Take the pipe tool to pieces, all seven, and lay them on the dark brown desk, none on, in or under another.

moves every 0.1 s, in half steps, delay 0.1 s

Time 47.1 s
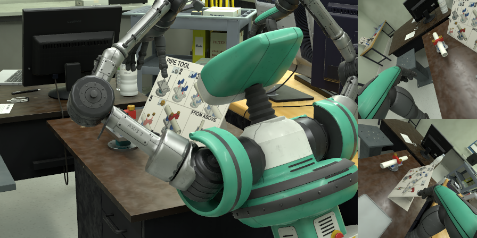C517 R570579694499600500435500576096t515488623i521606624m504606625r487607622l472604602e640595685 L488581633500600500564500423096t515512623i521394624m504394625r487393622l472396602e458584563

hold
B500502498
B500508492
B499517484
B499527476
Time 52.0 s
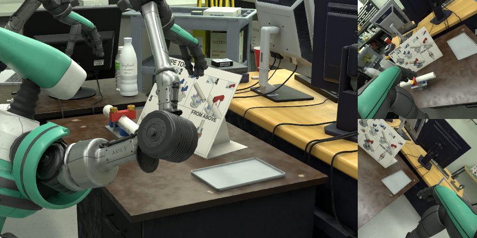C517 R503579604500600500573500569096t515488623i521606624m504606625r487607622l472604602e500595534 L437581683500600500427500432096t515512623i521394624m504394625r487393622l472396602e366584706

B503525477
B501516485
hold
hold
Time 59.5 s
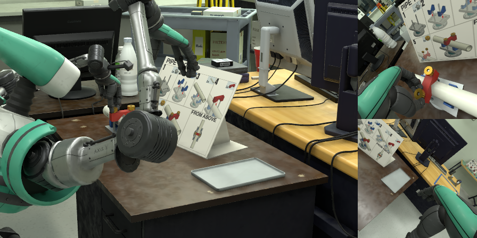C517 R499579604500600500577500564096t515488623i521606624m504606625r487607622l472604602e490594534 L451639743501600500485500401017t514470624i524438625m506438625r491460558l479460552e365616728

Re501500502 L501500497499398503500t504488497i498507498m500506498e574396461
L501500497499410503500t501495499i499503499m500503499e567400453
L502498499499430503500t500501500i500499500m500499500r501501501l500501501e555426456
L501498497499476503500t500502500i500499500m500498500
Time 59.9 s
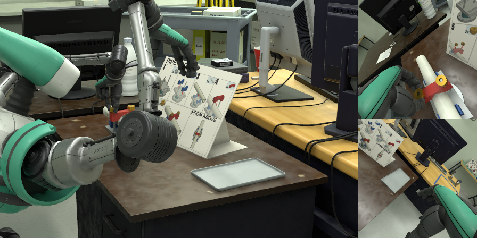C517 R499579604500600500577500564096t515488623i521606624m504606625r487607622l472604602e490595534 L451639743500600501551500414018t515470624i524437625m506437625r490459557l478459552e379598721

L499498498498524501500t501502500i500498500m500498500e483480497
L497500499497570499500t500503500i500498500m500498500
L497498499499600498500t500505500i500494500m500495500r500500501l501500501
L497500499500616500500t500505500m500495500r499500503l501501502e394516523
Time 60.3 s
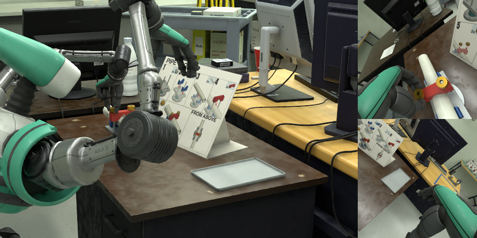C517 R499579604500600500577500564096t515488623i521606624m504606625r487607622l472604602e490595534 L452638743500600500544500410023t515473624i524435626m506434625r491460558l478460553e377593719

L497500499500622500500r499501504l501501505e397540524
L499498498500622500500r499500506
L498500501499620498500r500499504l500500503
L499498503499620498500m501500500r500499503l500500503
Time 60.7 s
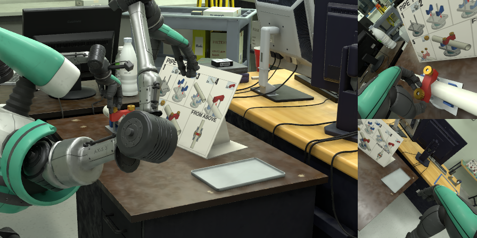C517 R499579604500600501577500564096t515488623i521606624m504606625r487607622l472604602e490595534 L451639742499600500465500406033t514477624i524430626m506429625r490461562l479461557e357600724

L498498501499622498500t500499501i500501500m501501500r500500502
L498498501499620498500t501496500i500503499m500502499l500500501e470528500
L499500503497616499500t501490498i499506498m500505498r500500499l500499498
L500500504497616499500t500499500i500501500m500501500r500500501l500499500
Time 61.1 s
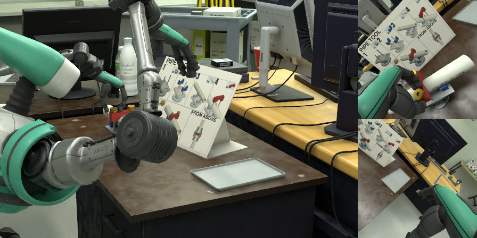C517 R499579604500600501577500564096t515488623i521606624m504606625r487607622l472604602e490595534 L451638742499600501407499463032t515476624i524430625m506430625r490460566l479461559e346608725

L501500502497618499500t501493499i499503500m500503500r500500499l500500499
L503498501497602497500t501486496i499506499m500506498r500499498l500500498
L502498499497576497500t503473490i498514496m499513495r500500497e554496504
L502498499497544499500t503471488i499514495m499513494r500500497l501499497
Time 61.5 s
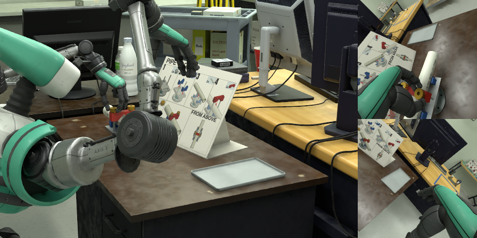C517 R499579604500600500577500564096t515488623i521606624m504606625r487607622l472604602e490595534 L451639743500600500410500544020t516470623i523435625m506436624r490459564l478461557e356611727

Lt501472488i499515495m499511496r500500497
Lt500472489m500511496l501499498
Lr500500497l500500498
Lt499472488r500500497l500500498
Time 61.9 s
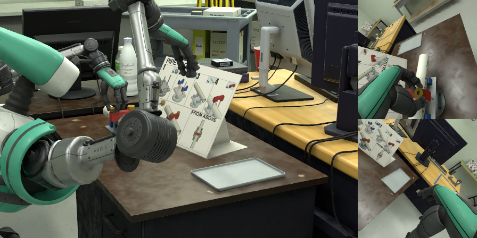C517 R499579604500600500577500564096t515488623i521606624m504606625r487607622l472604602e490594534 L450639743500600500416500555017t518468623i524436624m505437623r490459561l479460555e358610727

L501498497500492500500t499475490i498512496m500509497l500500498
L502498495500472500500t498477491i498511497m500508497r500499498l500499498
L500498496500446500500t498479492i498510497m500507497r500499498
L501498497498414501500t499480492m500507497
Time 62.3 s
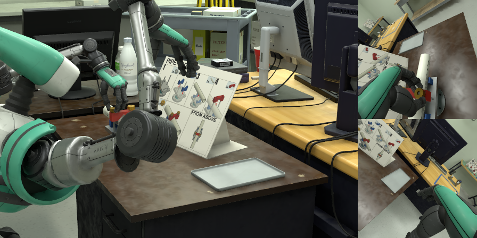C517 R499579604500600500577500564096t515488623i521606624m504606625r487607622l472604602e490594534 L450639743500600500413500549017t517469623i524437624m506437624r490459558l479459552e356610726

L499500498498390501500t501480493i498508497r499499499l500499499
L502498499500382500500t502481494i498508498e460486489
L502498499502382499500t503482494m500508497r499499499
L502498499502382499500r500498499
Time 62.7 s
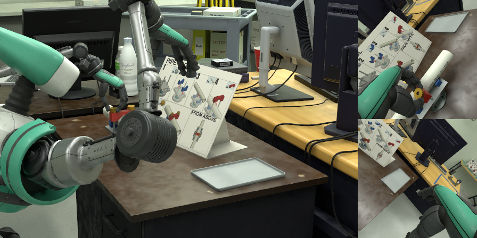C517 R499579604500600500577500564096t515488623i521606624m504606625r487607622l472604602e490594534 L451639742499600500401499484018t513469623i524437624m506436624r490458557l478458551e347609725

L502498499500380500500e536464497
L500498500500378500500
L500498500500378500500e582450492
L501498502501378502500
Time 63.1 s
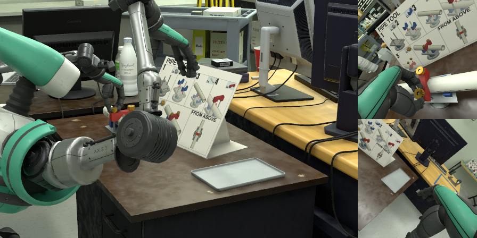C517 R499579604500600500577500564096t515488623i521606624m504606625r487607622l472604602e490595534 L451638742501600500444500417018t514469623i524437625m506436624r490457556l478458551e352603724

L501498502501378502500t504483494
L501498502499376503500e615472478
L500498500499384503500t502488497i499505499m500505499e605474471
L500498500500408504500t500497500i500501500m500501500e585476469
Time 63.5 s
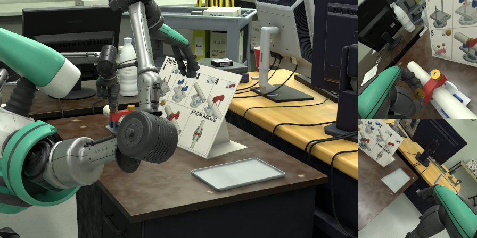C517 R499579604500600500577500564096t515488623i521606624m504606625r487607622l472604602e490595534 L451638743501600500524500403018t515470623i523437625m506436624r490457556l478458551e371596722

L500498500499444503500t499500500i500499500m500499500
L499498498499492503500t500501500i500498500m500498500
L497500499498538501500t501501500i500498500m500498500e468496507
L497500499500582500500t501502500i500497500m500497500
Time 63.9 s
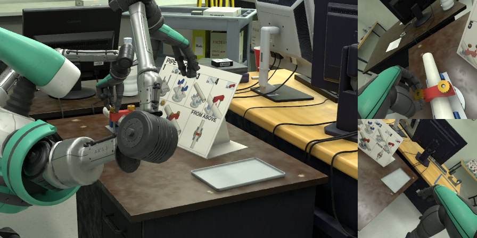C517 R499579604500600500577500564096t515488623i521606624m504606625r487607622l472604602e490595534 L452638743500600500561500421022t513472624i524436625m506435624r490457556l478458551e382593718

L497500499500608500500t500504500i500496500m500496500e405508522
L498500496500620500500t500504499m500498500
L499500498498622501500t500503500r500501502l500501501e393550525
L497498499499622498500i500498500m500499500r500504504l501503503
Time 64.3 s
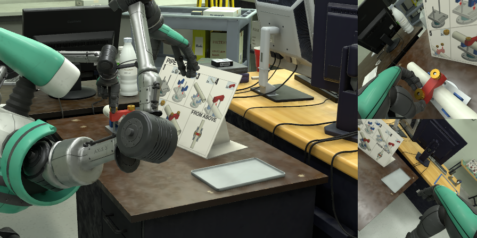C517 R499579604500600501577500564096t515488623i521606624m504606625r487607622l472604602e490595534 L451638743500600500500500400029t514475624i524431625m506431625r490457556l478458551e366594722

L496500502499620498500r500502504l500501504
L497498499499622498500t501501501m500498501r500501507l500501503
L498498501499622498500t501499500i500501500m500500501r500500507l501501506e454534500
L499498503499618498500t501494500i500503500m500502500r500500504l501501504
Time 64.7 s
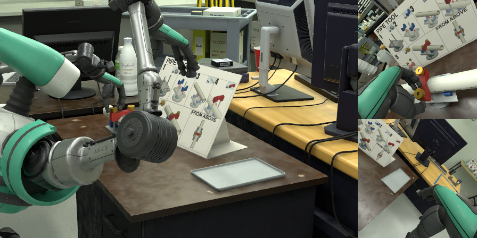C517 R499579604500600501577500564096t515488623i521606624m504606625r487607622l472604602e490595534 L451638742499600500426499433032t514477624i524430625m506430625r490459561l478460554e349605724

L499500503499616498500t500498500i500502500m500502500r500500503l501501504
L499500503497618499500t500495499i500502499m500503499r500500501l500500501
L500498500497616499500t500499500i500502500m500502500l500500501e554506509
L502498499497594497500t500497500i500504500m500505500
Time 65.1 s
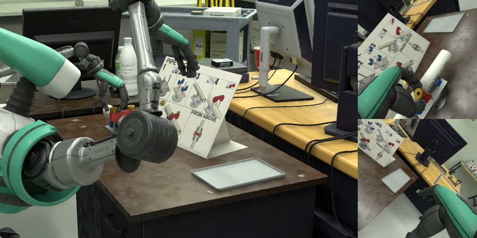C517 R499579604500600501577500564096t515488623i521606624m504606625r487607622l472604602e490595534 L450638742499600501400499507027t515473624i524432625m506432625r490459566l479461559e349610725

L501496497498562496500i500503501
L499500498499512498500t500502500i500504500m500504500
L500500500500466500500t500496499i500501499m500501499
L500500500499420503500t501489497i499503498m500503498r500500497l500499498e447496495
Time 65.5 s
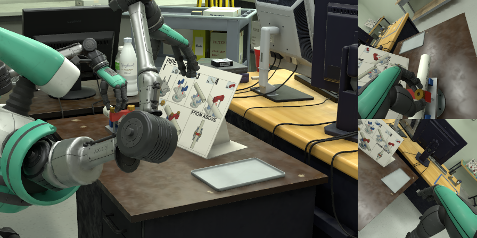C517 R499579604500600500577500564096t515488623i521606624m504606625r487607622l472604602e490595534 L451638742501600500413501549022t515472624i524436625m506436625r490459566l479461559e357610727

L500500500501394502500t501487497i499504499m500504498l501500497
L499498498500384500500t502487497i499506499m500506498r500500497l501499497e453484488
L501500497501384497500t502485496i499508498m500507497r500500497l501499498
L501500497499382498500t502483495i499509497m500509497r500500497l501500498
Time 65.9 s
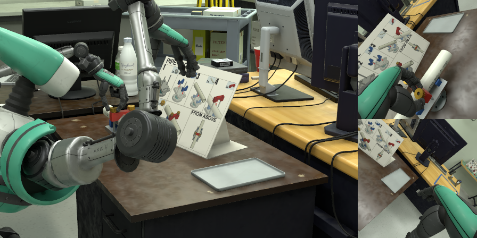C517 R499579604500600501577500564096t515488623i521606624m504606625r487607622l472604602e490594534 L451638742499600500401499488019t515470624i524436625m506436625r490460563l479461557e347609725

L501500497500380500500t503482494l500500498e533464496
L499498498501378502500r500500497l500500498
L502498499501378502500l500500498
L502498499501378502500e595452488
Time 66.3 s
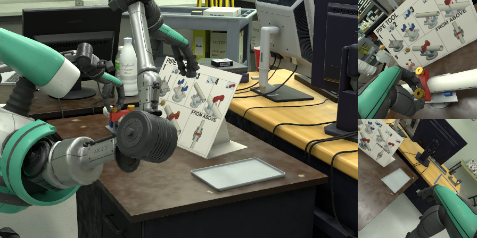C517 R499579604500600500577500564096t515488623i521606624m504606625r487607622l472604602e490595534 L451638742500600499441500419018t515469624i524436625m506436625r490460560l479460554e351603724

L502498499501378502500r500499497l500499498
L502498499501378502500
L502498499499382503500t502487496i499506498m499506497r500500499l500500499e611478473
L500498500499404503500t501495499i500502499m500502499r500501501l500501501e587476470
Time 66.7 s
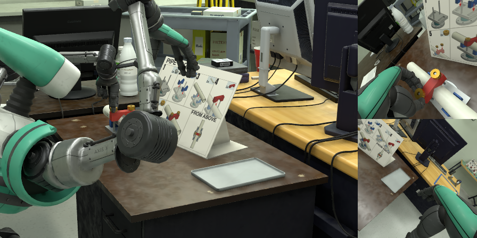C517 R499579604500600500577500564096t515488623i521606624m504606625r487607622l472604602e490595534 L451638743501600500530500405018t515470624i524437625m506436625r490459557l479459552e375594721

L499498498499430503500t500501500i500499500m500499500
L499498498501462502500i500498500m501499500r500500501e535490485
L499500498499484503500t501501500i500498500m500498500r500500501
Lt501502500i500498500m500498500
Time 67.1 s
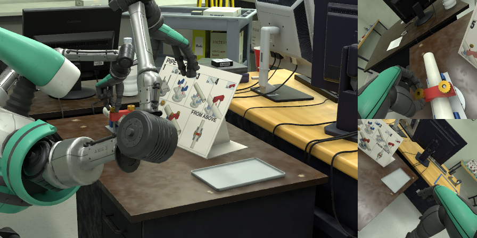C517 R499579604500600500577500564096t515488623i521606624m504606625r487607622l472604602e490595534 L451638743500600501566500425022t514472624i524435625m506435625r490460558l478460553e383592718

Li500498500
hold
L500498500500512500500t500503500i500497500m500497500r500500502l500500502
L497498499500532500500t500503500m500497500r500500504
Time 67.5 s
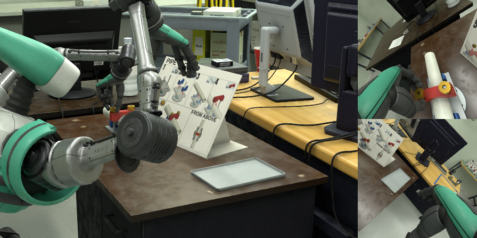C517 R499579604500600500577500564096t515488623i521606624m504606625r487607622l472604602e490595534 L451638743499600500567501426026t515473624i524433625m506433625r490460559l478460553e384592717

L497498499500562500500t500503500m500497500l501501505
L497500499499592498500i499498500e419502520
L498500501499612498500r500500502l501500504
L497500499500620500500i500499501r500500502l500500502e392540528
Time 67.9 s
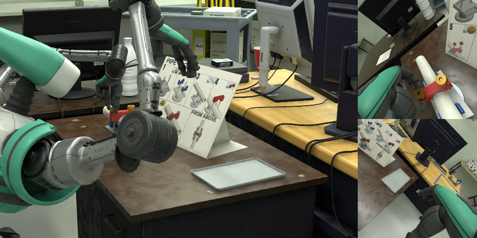C517 R499579604500600501577500564096t515488623i521606624m504606625r487607622l472604602e490595534 L451638743500600500534500406032t515476624i524430625m506430625r491460563l479461557e374592720

L499498498500620500500
L498500501499620498500r500500502
L498498501499620498500
L496500502499622498500
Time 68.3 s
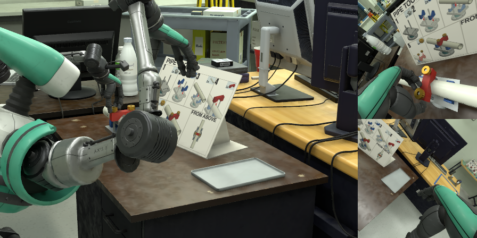C517 R499579604500600501577500564096t515488623i521606624m504606625r487607622l472604602e490595534 L451638742499600500454500411033t515477624i524429626m506429625r491460565l479461559e355601724

L498498501499620498500t500499500i499502500m500501500e456532500
L499500503499618498500t501494499i499505499m500503499r499500499l500500499
L501498502497616499500t500500501i500501499m500500501r499500500l500500501
L501500502497618499500t500495499i500503499m500502499r500500499l500500499
